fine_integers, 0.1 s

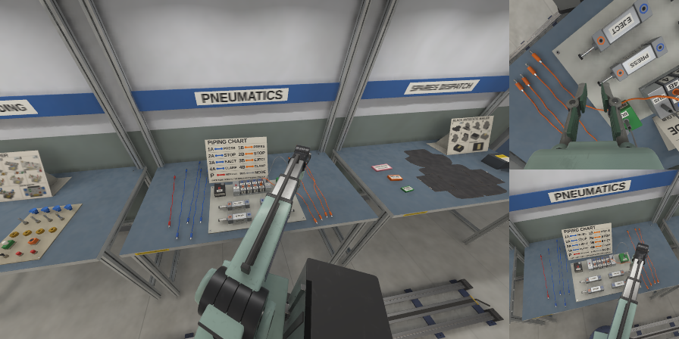R -57 -615 135, 3 23 -97, 99 -14 0, 25. Base. Camera -23 88 852, 20 -74 -65, -96 -27 0
-5745,-61483,13512,-22474,-19507,-2681,2451,0,0,0

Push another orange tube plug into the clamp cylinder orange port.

-9660,-60500,11592,-18570,-21239,-3681,2453,-3,-3,0
